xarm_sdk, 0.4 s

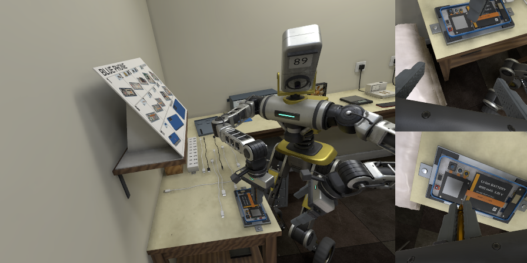R 456 83 62, 0 0 -100, -6 -100 0, 9. L 410 206 68, 24 -56 -79, -92 -39 0, 110. Base. Camera 899 425 612, -51 -75 -41, -77 62 -17
right.set_servo_cartesian([455.8, 83.0, 61.5, -179.8, -0.3, -3.3])
right.set_gripper_position(71)
left.set_servo_cartesian([410.4, 205.9, 68.2, 180.0, -37.5, -66.9])
left.set_gripper_position(850)
base.move(0.0, 0.0, 0.0)

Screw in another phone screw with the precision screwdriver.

right.set_servo_cartesian([460.1, 80.0, 62.5, -179.8, -0.3, 13.8])
right.set_gripper_position(1)
left.set_servo_cartesian([410.4, 205.9, 68.0, 179.9, -37.5, -66.9])
base.move(-0.1, 0.0, 0.0)
